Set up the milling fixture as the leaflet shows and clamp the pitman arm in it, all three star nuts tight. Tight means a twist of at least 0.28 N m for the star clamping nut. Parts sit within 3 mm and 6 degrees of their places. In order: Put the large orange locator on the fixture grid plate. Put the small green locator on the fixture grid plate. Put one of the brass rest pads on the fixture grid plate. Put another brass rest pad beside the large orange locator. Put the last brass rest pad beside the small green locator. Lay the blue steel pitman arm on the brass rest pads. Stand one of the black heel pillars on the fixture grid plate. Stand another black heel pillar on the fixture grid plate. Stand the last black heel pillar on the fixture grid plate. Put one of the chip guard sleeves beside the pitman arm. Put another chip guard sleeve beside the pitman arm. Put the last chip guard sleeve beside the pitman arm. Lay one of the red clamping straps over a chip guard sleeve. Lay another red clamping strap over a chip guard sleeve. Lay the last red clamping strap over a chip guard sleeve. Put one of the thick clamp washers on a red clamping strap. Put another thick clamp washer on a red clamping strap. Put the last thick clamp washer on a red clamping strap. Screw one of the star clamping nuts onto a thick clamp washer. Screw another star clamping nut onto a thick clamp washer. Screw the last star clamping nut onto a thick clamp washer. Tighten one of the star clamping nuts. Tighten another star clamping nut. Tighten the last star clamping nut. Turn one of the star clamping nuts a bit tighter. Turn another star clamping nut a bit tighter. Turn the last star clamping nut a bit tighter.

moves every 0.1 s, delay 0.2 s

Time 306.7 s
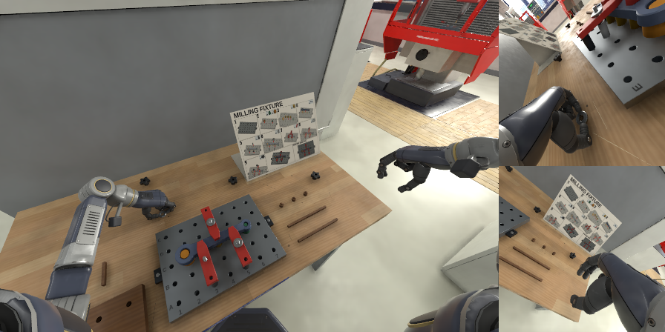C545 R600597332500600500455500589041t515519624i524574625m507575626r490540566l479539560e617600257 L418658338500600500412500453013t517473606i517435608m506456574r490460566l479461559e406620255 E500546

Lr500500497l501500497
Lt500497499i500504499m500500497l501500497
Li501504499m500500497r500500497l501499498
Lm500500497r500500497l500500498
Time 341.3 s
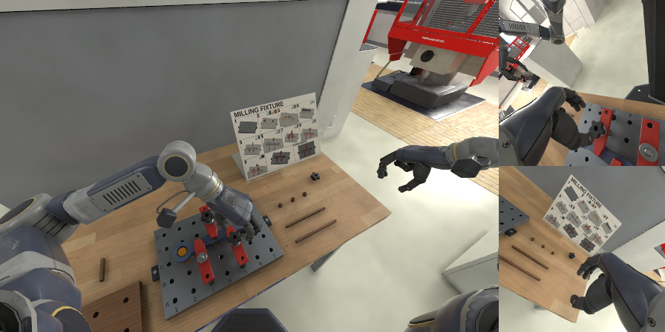C545 R600596332500600500455500589041t515519624i524574625m507575626r490540566l479539560e619599256 L494613303502600500404502529051t515487624i523420626m506420625r490460566l478461559e400584291 E500546

B495452528
B494447532
B494443534
B494440536
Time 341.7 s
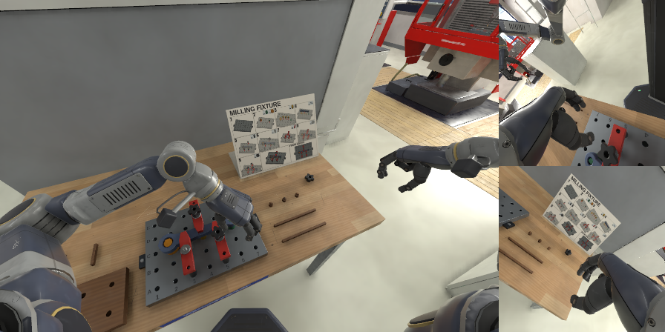C545 R600596332500600500455500589041t515519624i524574625m507575626r490540566l479539560e618599257 L494613303502600500404502529051t515487624i523420626m506420625r490460566l478461559e399584291 E500546

B494437537
B493435538
B493434538
B493435538
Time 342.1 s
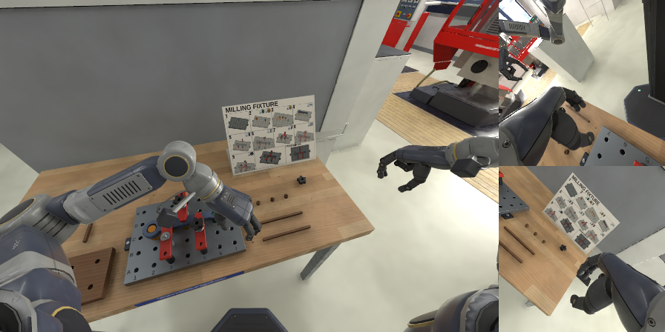C545 R600596332500600500455500589041t515519624i524574625m507575626r490540566l479539560e618599257 L493613303502600500404502529051t515487624i523420626m506420625r490460566l478461559e399584291 E500546

B494437537
B494440536
B494444534
B494448531
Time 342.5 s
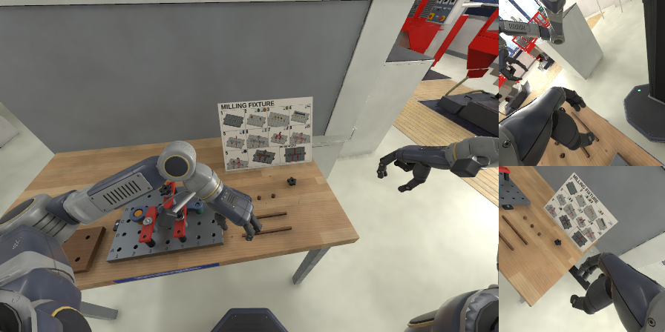C545 R600597333499600500455500589041t515519624i524574625m507575626r490540566l479539560e617599257 L493613303501600500404501529051t515487624i523420626m506420625r490460566l478461559e398584291 E500546

L498500499 B495453528
B495460524
B496467520
B497473516
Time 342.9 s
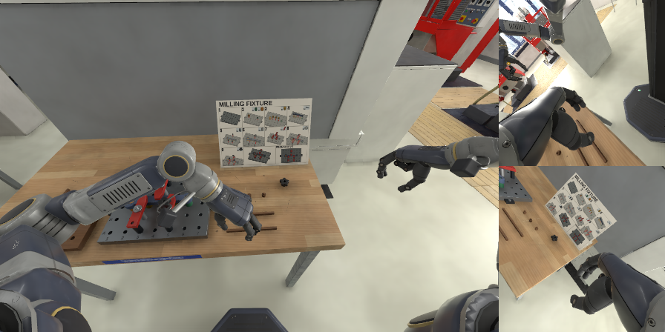C545 R600597333499600500455500589041t515519624i524574625m507575626r490540566l479539560e616599257 L493613303501600500404501529051t515487624i523420626m506420625r490460566l478461559e397584291 E500546

B498481511
B498490506
hold
hold
